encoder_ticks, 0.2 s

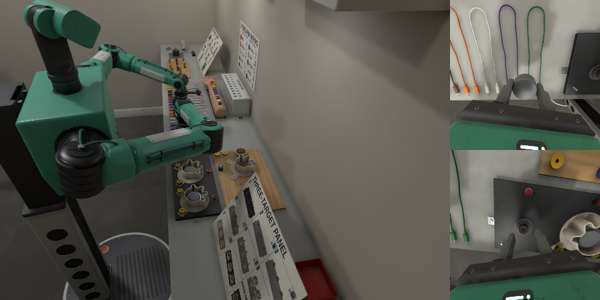R joints 78 -18 -104 73 -98 77 -96, 439 257 58, 0 0 -100, 15 -99 0, 43. L joints 63 80 -81 110 79 -75 11, 471 475 84, 0 0 -100, -34 -94 0, 49. Torso joints 686. Base. Camera 215 -825 900, 29 73 -62, 94 -34 3
2939,1840,869,2874,932,2930,959,43,2764,2955,1126,3298,2948,1194,2177,49,686,0,0,2048

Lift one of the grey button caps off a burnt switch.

2922,1835,856,2856,923,2916,952,40,2764,2955,1127,3298,2948,1194,2177,39,686,0,0,2048
